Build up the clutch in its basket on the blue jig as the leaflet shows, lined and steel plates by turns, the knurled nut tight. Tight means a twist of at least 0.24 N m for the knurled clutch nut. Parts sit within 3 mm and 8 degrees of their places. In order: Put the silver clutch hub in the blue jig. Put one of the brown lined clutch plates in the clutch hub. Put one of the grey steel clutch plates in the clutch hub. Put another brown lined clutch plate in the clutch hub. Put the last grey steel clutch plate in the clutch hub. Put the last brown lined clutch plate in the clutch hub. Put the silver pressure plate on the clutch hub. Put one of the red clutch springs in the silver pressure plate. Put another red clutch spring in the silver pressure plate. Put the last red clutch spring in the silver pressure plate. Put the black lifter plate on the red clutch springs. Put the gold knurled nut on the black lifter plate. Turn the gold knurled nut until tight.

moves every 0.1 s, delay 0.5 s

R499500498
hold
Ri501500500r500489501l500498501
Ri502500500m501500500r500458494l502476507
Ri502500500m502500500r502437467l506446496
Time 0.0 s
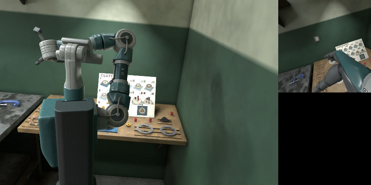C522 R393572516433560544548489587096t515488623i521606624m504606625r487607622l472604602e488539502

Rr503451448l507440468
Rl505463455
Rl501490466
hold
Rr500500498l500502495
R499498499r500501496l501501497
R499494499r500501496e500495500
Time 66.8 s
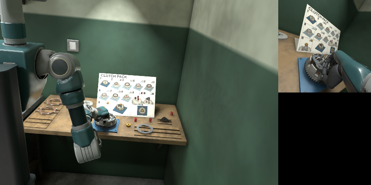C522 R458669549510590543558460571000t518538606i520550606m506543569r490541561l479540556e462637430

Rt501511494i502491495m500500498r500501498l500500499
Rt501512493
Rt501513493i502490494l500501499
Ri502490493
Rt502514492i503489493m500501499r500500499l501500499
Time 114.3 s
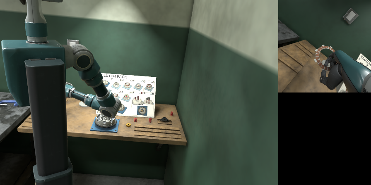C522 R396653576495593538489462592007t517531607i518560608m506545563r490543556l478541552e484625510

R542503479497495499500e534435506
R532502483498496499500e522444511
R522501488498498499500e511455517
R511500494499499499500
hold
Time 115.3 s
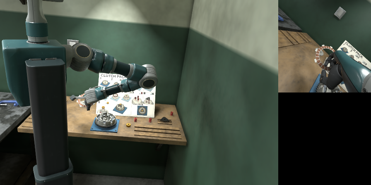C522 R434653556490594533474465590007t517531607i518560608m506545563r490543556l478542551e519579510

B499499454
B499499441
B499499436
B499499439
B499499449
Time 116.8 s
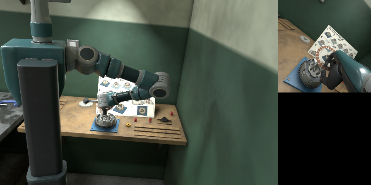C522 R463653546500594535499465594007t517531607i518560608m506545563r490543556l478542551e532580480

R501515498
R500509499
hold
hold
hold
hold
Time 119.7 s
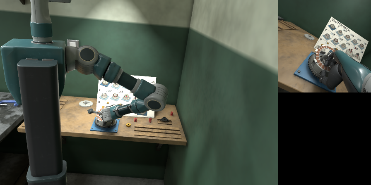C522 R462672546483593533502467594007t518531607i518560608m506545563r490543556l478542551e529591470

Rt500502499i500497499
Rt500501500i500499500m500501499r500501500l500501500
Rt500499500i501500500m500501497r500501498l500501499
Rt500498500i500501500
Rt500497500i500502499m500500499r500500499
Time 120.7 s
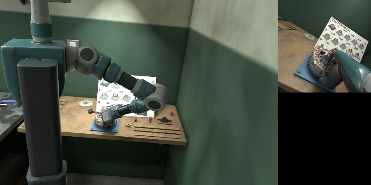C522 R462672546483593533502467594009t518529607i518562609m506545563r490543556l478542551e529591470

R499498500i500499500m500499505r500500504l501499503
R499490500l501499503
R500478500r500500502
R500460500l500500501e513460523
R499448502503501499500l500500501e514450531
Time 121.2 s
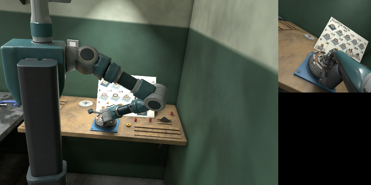C522 R462672546483593533502467594011t518529607i517566608m507544571r490541563l478539557e529591470

R496452509514502496500e506479509
R495464516524503494500
R496476516525503494500
R497486511519503495500
R498493507511502497500
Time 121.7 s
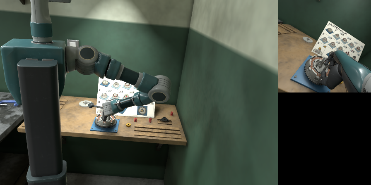C522 R463657546484592534503466594010t517529607i517565608m507544574r490541566l479539559e533576478

hold
R499500500501500500500
hold
hold
hold
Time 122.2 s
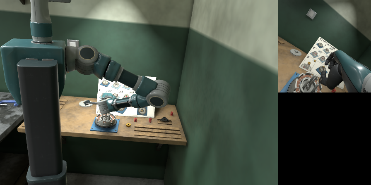C522 R462644554494577563502437577010t517529607i517565608m507544574r490541566l479539559e530587469

Rt501497504i499504506
Rt501486514i498516515
Rt501475517i497531515
R499500500t498467511i499533507
Rt499473502
Rt497485499i501509499
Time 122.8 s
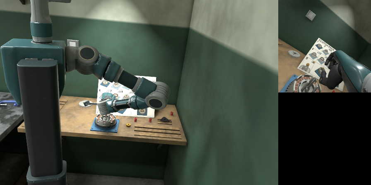C522 R462644554494577564502436577010t517529607i517565608m507544574r490541566l479539559e530588468

Rt498494499
hold
R498500500t500501500i500499500
R493500504500503503500t500506501i500494502
R486499510499508507500t500512501i500489501
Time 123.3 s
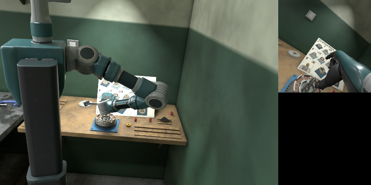C522 R462645554494577564502436577067t517492624i515604624m507544574r490541566l479539559e530588468

R477499519498515512500t500515501i500485501e472552495
R468499525498520516500t500512500i500489500e455568500
R462499530497523519500t500511500i500490500e440575507
R461500533497523520500t500513500i500488500e429570515
R461503537497523520500t500512500i500489500e421560523
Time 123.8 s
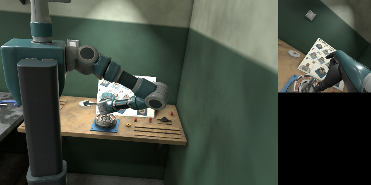C522 R461645555494577564506436577065t515493624i515602625m507544574r490541566l479539559e527594467

R461505540497524519500t500502500i500499500e416547530
R462507543496524518500t501511498i501489498m500500499r500500499l500501499e414534537
R463510545496524518500t500500499i500496500m500500501r500499500l500501500e420519544
R464512546496523517500t500499500i500499500m500500501e439503557
R466513547496521516500t501510499i501489499m500500499r500500499l500500499e456489567
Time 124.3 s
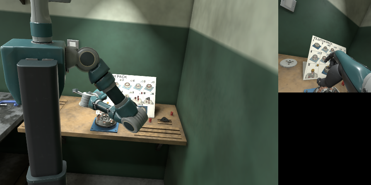C522 R445645570494577563553449568033t515514625i515580626m507544574r490541566l479539559e495629472

R470514548496521515500t500499501i499500500m499500500r499500500l500499500e456483562
R472516549496521514500t499499500r500500501e446479551
R473521545497517512500t499495501m500500501r500500501e446477541
R478527541498513509500e455474536
R488528531498508506500i500501500
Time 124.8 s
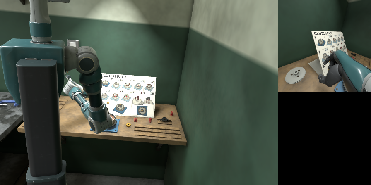C522 R424651597494580560591479536022t516520624i516571625m507544574r490540565l479540559e459637499

R496524521
R500516510
R501507502500500500500
hold
hold
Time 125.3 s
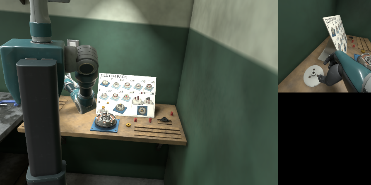C522 R413664620496582557600499509025t515519625i515574625m506544574r490540566l478539559e435625521

hold
hold
hold
R500499499
hold
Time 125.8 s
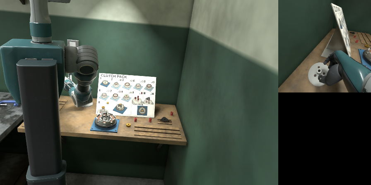C522 R413668623495582557600500509025t515519625i515574625m506544574r490540566l478539559e433623523

R500499499
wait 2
R502508507
R504517515
R503521515501501500500
R502520510e493481518
R501518503e497484515
R503514501e497487511
R501508498e496493506
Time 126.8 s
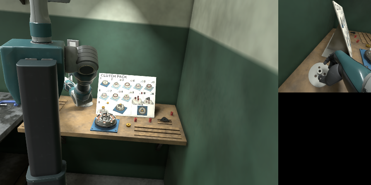C522 R414673627495582557600500508025t515519625i515574625m506544574r490540566l478539559e432620526

R499502498
hold
hold
hold
hold
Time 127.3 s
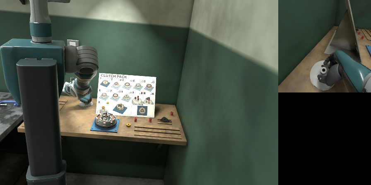C522 R415681629496582558600500508025t515519625i515574625m506544574r490540566l478539559e430614532

R500498498
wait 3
Rt500507500i500495500
Rt500513500i500489500
Rt500513500i500488500
Rt500503499i500497499
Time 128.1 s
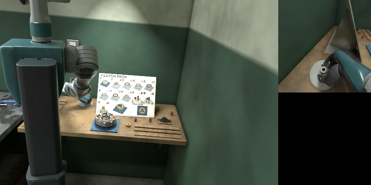C522 R414681629496582557600500508025t515519625i515574625m506544574r490540566l478539559e430614532

Rt501505498i501496498m500500498r500500498l501501499
Rt501509497i502491497m500500497r500500497l501501497
Rt501510497m500500497r500500497
Rt500510497i501491498m500500497r500500497l501500497
Ri500493498m500500497r500500497
Rm500500497r500500497l500500498
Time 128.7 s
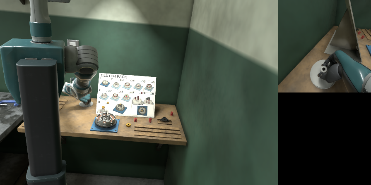C522 R414681629495582558600500508009t515530624i516564624m506544573r490540565l479539559e429614532

Rt500500501i500500501m500500497r500500497l500500498
Rt500498501i500503501m500500497r500500497l500500498
Rt500500501i500500501m500500497r500501498l500501498
R500496498t500504499i500496499m500500497
R499491498t499495502i498505502m500500508r500500508l500499507
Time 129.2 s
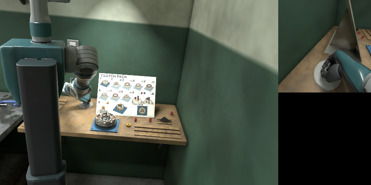C522 R414681629495582558600500508000t516540621i517554622m506544569r490540561l479540555e429614532

R500483498t499497501i499504501
R500475498t499494502i499505502m500500504r500500504l500499503
R500473498m499500502r499500502l500500502
R499474498t500497501
R500482498m500500502r500500501
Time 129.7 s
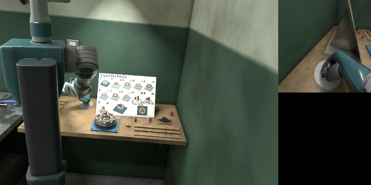C522 R414679629495582558600500508000t516540622i516555624m507543567r491540560l479540554e430614531

R499491499500500500500
R499497499
hold
hold
Rt500495500i499505500
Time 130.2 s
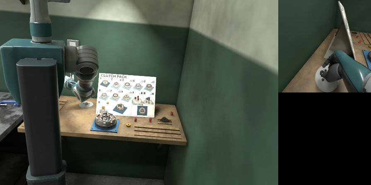C522 R415667629495582558600500508003t515534624i516560626m506543574r490540566l479539560e435617530

Rt500489500i499511500
Rt500487500i499513500
Ri500509500
hold
hold
hold
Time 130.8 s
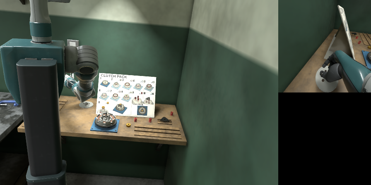C522 R414667629495582557600500508010t515529624i515565626m506544574r490540566l479539560e435617530

hold
R501505496
R502516491500499500500
R503524489
R502523491500499500500
R501520494
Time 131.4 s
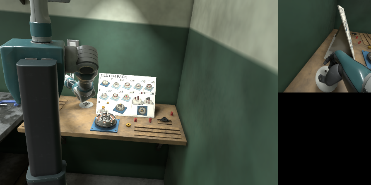C522 R414667629495582557600500508024t515520624i515574626m506544574r490540566l479539560e435617530

R500517497
R500512498
R500505499
hold
hold
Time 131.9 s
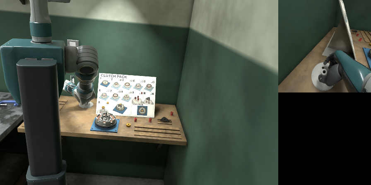C522 R416678626495582557600500509024t515520624i515574626m506544574r490540566l479539560e435620527

hold
Rt500507500i500494500
Rt500513500i500488500
Rt500512500i500487500
Rt501505499i501495499l500500499
Rt501509497i501492497m500500497r500500498l500500498
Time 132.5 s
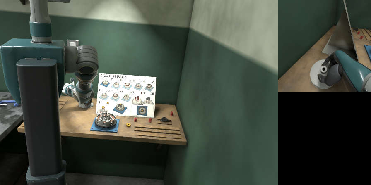C522 R416681626495582557600500509024t515520624i515574626m506544574r490540566l479539560e434619528

Rt501514495i502487495r500500497l501500497
Rt501513496m500500497r500500497l501501497
Rm500500497r500500497
Rt500502500i500498500m500500497r500500497l501501498
Rt500503499i500497499m500500497r500500497l500500498
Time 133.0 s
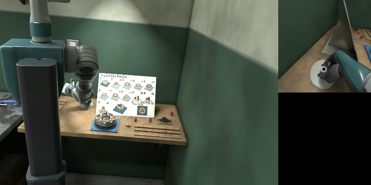C522 R416681626495582557600500509008t515530624i515563625m507544573r490540565l478539559e434619528

Rt499492503i498508503m500500505r500500505l500499504
Rt500494502i499507502r500500505
Rt500501500i500500501m500500503r499501502l500500502
R499496498t500499501i500502501m499500502r500501501l500500501
R499491498t500504499i500497499m500500499r500501500l500500499
R500483499t499496501i499503501m500500501r500500501l500500501
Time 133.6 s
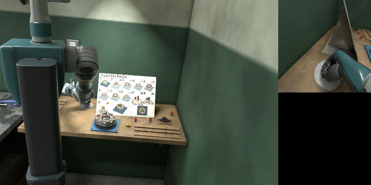C522 R416681626495582557600500509000t516541621i517553622m507544568r491540561l479540555e434619528

R500475499
R499472499
R499474498t500498501
R499482499e506498503
R499491499
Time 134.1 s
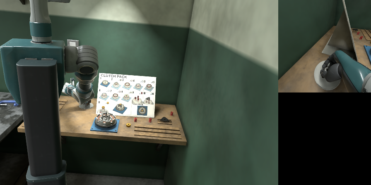C522 R416679626495582557600500509000t515538623i516557624m506544573r490541565l479539559e435620527

hold
hold
hold
hold
R502501488500499500500t500495500i499506500
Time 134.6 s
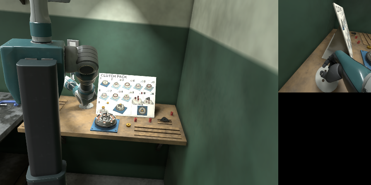C522 R416667626495582557600500509004t515533624i516560625m506543574r490540566l479539559e439621527

R503503478500498500500t500489500i499511500
R505503474500498500500t500487500i499513500
R504502477500498500500
R502502486i500504500
R500501494
hold
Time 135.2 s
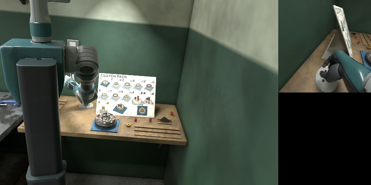C522 R416668621494582557599500511011t515528624i515566625m506544574r490540566l479539559e442624524

hold
hold
hold
R499508508
R499517515
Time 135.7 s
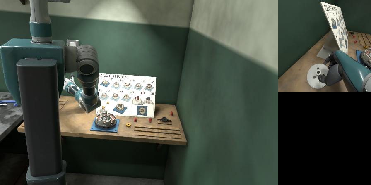C522 R417668615493582557599500512024t515519624i515574625m506544574r490540566l479539559e445628519

R498521515501500500500
R498519510
R499517504
R500514500
R500509498
hold
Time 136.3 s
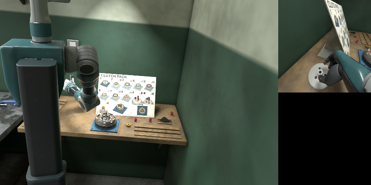C522 R417673620493582557599500512024t515519624i515574625m506544574r490540566l479539559e442625522

hold
hold
Rt500507500i500494500
Rt500513500i500489500
Rt501513500i501488500
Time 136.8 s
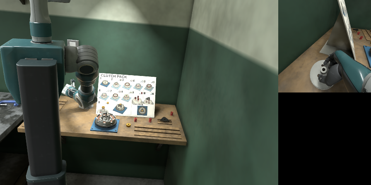C522 R417681622493582557599500512024t515519624i515574625m506544574r490540566l479539559e439624523

Rt501504499i501496499
Rt501505498i501494498m500500498r500500498l500500498
Rt500510496i501490496m500500497r500500497l501500497
Rt500510497m500500497r500500497
Rt500509498i501492498m500500497r500500497l501501497
Rm500500497r500500497
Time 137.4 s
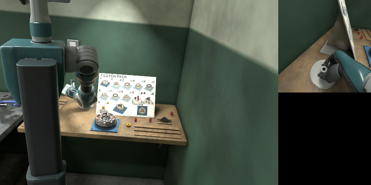C522 R417681622493582557599500512010t515530625i515565626m507543574r490540566l479539559e439624523

Rt501504499i501497499m500500497r500500497l500500498
Rt501504499i501496499m500500497r500500497l500500498
Rt500505499i500496499m500500497l500500498
Rt499493503i498509504m499500507r500500507l500499506
R499496499t499495502i498507503
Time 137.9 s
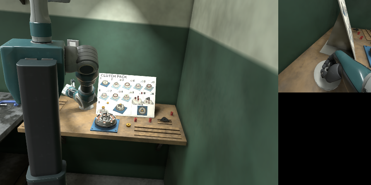C522 R417681622493582557599500512000t516540622i517554622m507544569r490540561l479540555e439624523

R499492499t500501500i500499500m500500504r500501504l500500504
R499484498t500497501i500501500m500500502r500500501l500500501
R500475498m500500501
R500472499
R500474499e506497505
R499481499e505497505
